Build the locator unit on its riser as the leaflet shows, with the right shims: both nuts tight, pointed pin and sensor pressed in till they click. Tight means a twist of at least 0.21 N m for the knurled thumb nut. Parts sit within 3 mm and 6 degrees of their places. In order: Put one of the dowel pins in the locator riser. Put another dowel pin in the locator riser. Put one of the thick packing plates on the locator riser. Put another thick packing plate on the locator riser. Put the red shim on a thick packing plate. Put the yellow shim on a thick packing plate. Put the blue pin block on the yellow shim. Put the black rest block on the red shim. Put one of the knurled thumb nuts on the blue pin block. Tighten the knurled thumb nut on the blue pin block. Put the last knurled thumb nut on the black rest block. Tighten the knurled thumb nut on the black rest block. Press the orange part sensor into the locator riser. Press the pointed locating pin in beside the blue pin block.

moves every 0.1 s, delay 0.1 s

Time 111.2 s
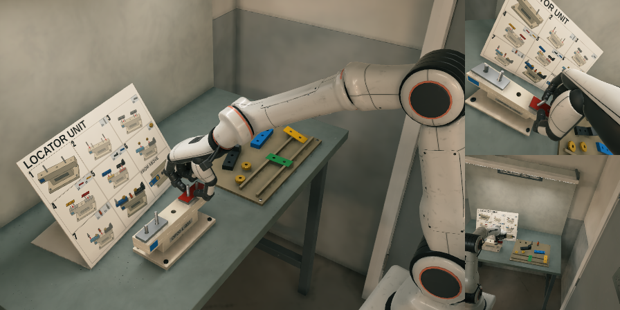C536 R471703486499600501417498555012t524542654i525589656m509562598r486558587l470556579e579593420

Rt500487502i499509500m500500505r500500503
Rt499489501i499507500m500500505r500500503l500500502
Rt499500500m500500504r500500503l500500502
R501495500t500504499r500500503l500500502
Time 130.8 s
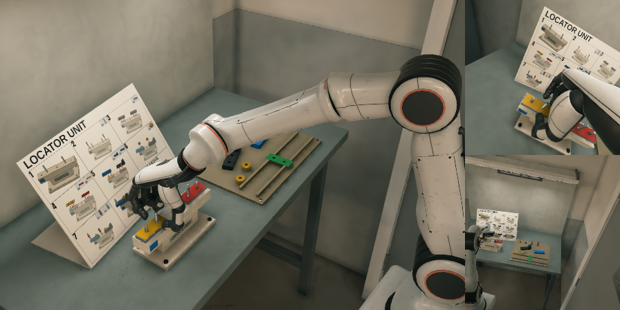C536 R453701458492599485415501553026t524534655i523599657m509562605r486559590l470555582e575593417

R501473500r500499502l501500502
R501481499
Rr500499501
R501500500r500499501
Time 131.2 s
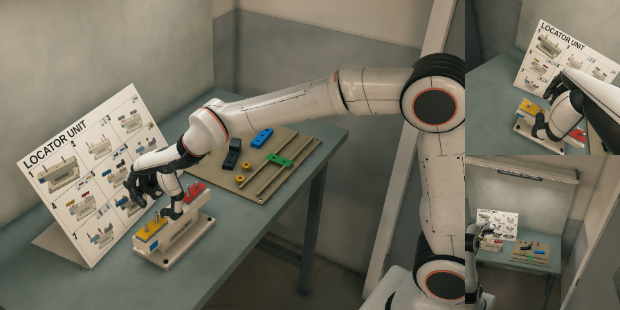C536 R453693458492599486415501553026t524534655i523599657m509562605r486558593l470555584e577592416

Rl500500501
hold
hold
Rt500500501i500502502m500500501
Rt500492511i500512513m499501516
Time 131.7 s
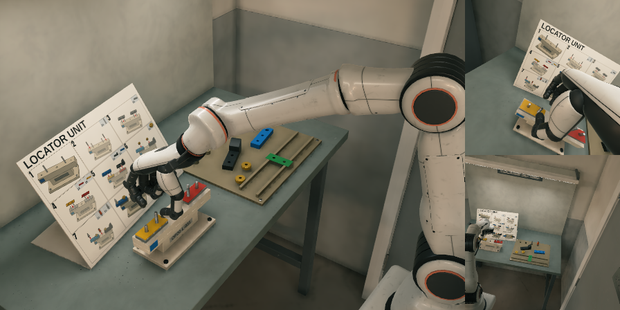C536 R453693458492599485415501553026t524534655i523599657m509562605r486557594l470555585e577592416

Rt500475521i503530521m498513545
Rt500463520i504541516m498553565
Rt501462508i507533505m501582551
Rt498477500i506513500m502570524
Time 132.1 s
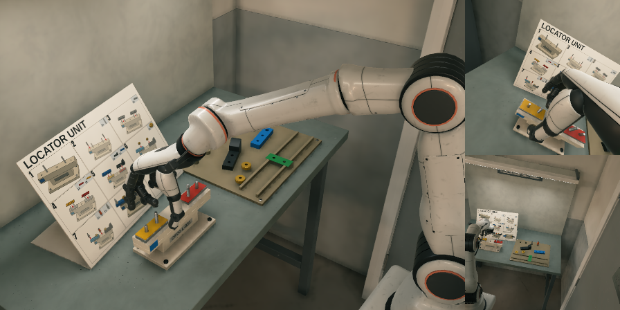C536 R453693458492599485415501553094t524502678i526639678m507594667r486557594l470555585e577592416

Rt498489498i506505499m502535503
Rt498496499m501511500
hold
Rm500502500
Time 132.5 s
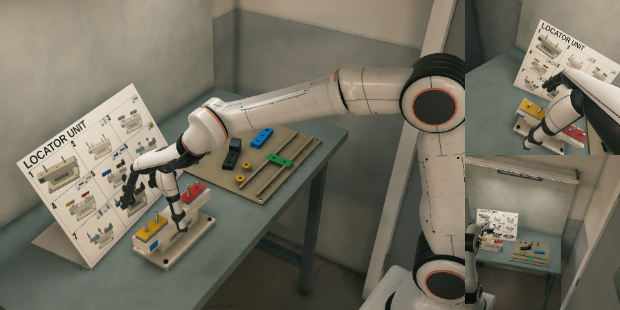C536 R453693458492599485415501553136t522485675i533648677m509649678r486557594l470555585e577592416

R506499507500501500500t500506501i500492501m500494499
R514499521500504500500t500510501m500489499
R522499534501508500500t499508501i500493501m500495500
R527500541501513500500i500497500m500495500
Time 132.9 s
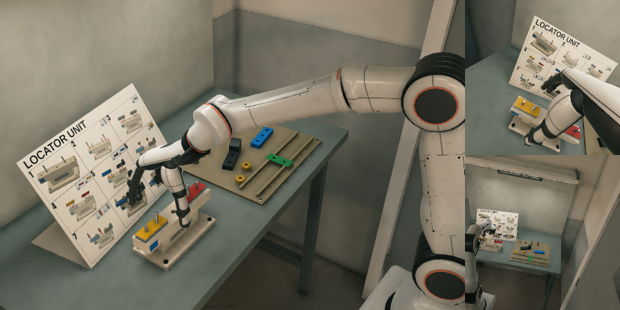C536 R456693464491599486418501557127t522493677i533641678m509641677r486557594l470555585e578592416

R528499543502516499500t500505501i500497500r500500499l500501499
R528498545502517498500t500501500i500499500m500498500r499500500l500501500
R529498546502517498500t500504500i500499500m500498500r500500499l500500499
R529500546503517498500t500498500i500501500m500500501r500500501l501500500
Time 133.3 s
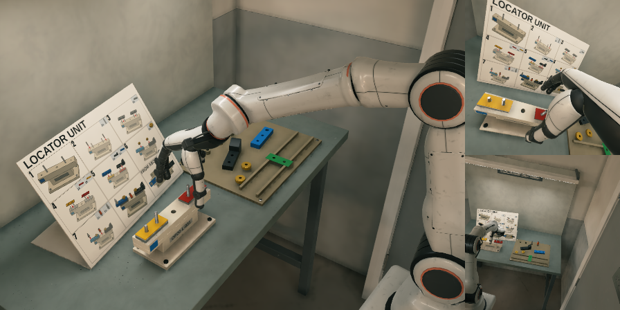C536 R468693483490599489433501574120t521497677i533638678m509639678r486557593l469556584e582592417

R529501546503517498500t500498500
R528501546502517498500
R527500546502516497500
R527500547503517497500
